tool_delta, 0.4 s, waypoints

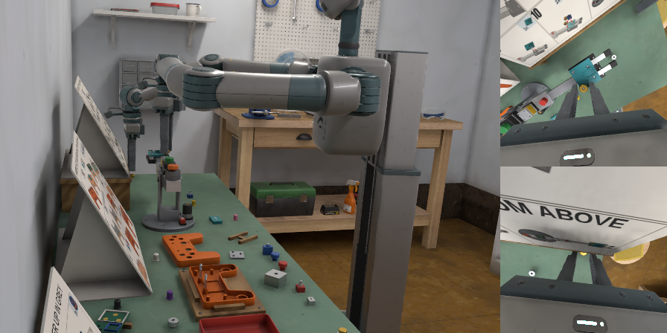R -410 460 1890, 0 100 0, -29 0 96, 30. L -249 335 1650, 0 100 0, 13 0 99, 29. Base. Camera 503, 1 22 97, 100 -6 0

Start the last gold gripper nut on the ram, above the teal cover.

R500500523500500500500 B500500500
